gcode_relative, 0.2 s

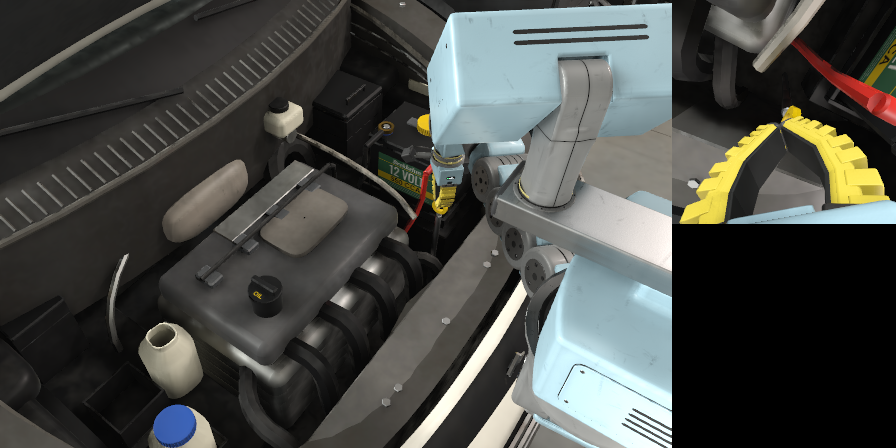R 540 -530 167, 0 0 -100, 67 -75 1, 0. Base. Camera 141 392 1135, 42 -55 -73, -81 -59 -2

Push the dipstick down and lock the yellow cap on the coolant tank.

G91 G1 X0.6 Y-0.4 Z4.2
